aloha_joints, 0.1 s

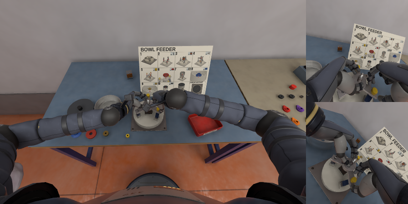R joints 51 31 -75 115 26 -77 58, 475 -28 130, -1 0 -100, 93 36 -1, 32, tips 15 23 124, 23 70 126, 6 70 125, -10 40 66, -21 39 60. L joints 45 45 -82 117 -3 -46 132, 502 36 141, 22 -74 -64, -96 -28 0, 32, tips 15 -23 124, 24 -70 126, 6 -70 125, -10 -40 66, -21 -39 60. Torso joints 800. Base. Head 0 55. Camera 123 0 680, 57 0 -82, 0 -100 0
[0.782, 0.789, -1.425, 2.038, -0.049, -0.805, 2.304, 0.33, 0.015, -0.023, 0.124, 0.024, -0.070, 0.126, 0.006, -0.070, 0.125, -0.010, -0.040, 0.066, -0.021, -0.039, 0.060, 0.887, 0.537, -1.313, 2.004, 0.459, -1.338, 1.015, 0.33, 0.015, 0.023, 0.124, 0.023, 0.070, 0.126, 0.006, 0.070, 0.125, -0.010, 0.040, 0.066, -0.021, 0.039, 0.060, 0.800, 0.000, 0.000, 0.000, -0.001, 0.959]

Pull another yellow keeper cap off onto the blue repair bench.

[0.771, 0.764, -1.423, 2.016, -0.064, -0.809, 2.304, 0.33, 0.015, -0.024, 0.124, 0.024, -0.070, 0.126, 0.006, -0.071, 0.125, -0.010, -0.040, 0.066, -0.021, -0.039, 0.060, 0.874, 0.537, -1.317, 1.996, 0.443, -1.324, 1.018, 0.33, 0.015, 0.023, 0.124, 0.023, 0.071, 0.126, 0.006, 0.070, 0.125, -0.010, 0.040, 0.065, -0.021, 0.039, 0.060, 0.800, 0.000, 0.000, 0.000, -0.001, 0.958]
